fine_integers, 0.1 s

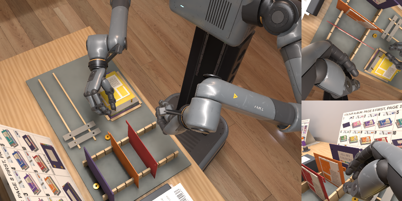R 479 -83 134, 13 76 -64, 97 4 24, 13, tips 17 32 123, 25 62 125, 6 62 124, -13 40 66. L 432 85 257, -50 -79 -36, -34 -20 92, 5, tips 17 -36 124, 24 -58 124, 6 -58 124, -14 -58 121. Camera 903 357 1091, -47 -31 -83, -63 77 6
47903,-8334,13383,-16274,-19069,-10048,1342,1658,3214,12321,2486,6201,12460,560,6212,12434,-1310,4011,6647,43176,8481,25738,18139,-7024,-2530,542,1674,-3581,12355,2446,-5762,12427,560,-5786,12447,-1354,-5792,12128

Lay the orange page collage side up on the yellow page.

48847,-8065,13775,-16919,-17436,-10916,1369,1638,3190,12314,2463,6228,12466,560,6234,12443,-1312,4011,6659,43199,8492,25726,18137,-7022,-2529,545,1735,-3645,12322,2430,-5703,12448,560,-5804,12455,-1390,-5783,12131
